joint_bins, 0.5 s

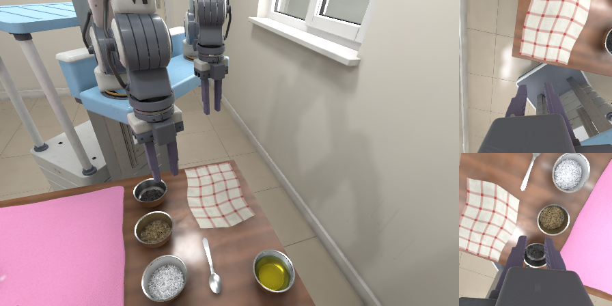R joints 34 13 137 2 30 -8, 516 -341 953, 1 2 -100, -48 -88 -2, 26. L joints -55 16 127 -3 38 29, 477 -77 971, 2 3 -100, -48 -88 -4, 25. Torso joints 720. Camera 759 -596 1276, -30 72 -62, 90 43 7

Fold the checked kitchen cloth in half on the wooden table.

103 140 114 133 128 191 84 95 151 105 125 129 122 80 128
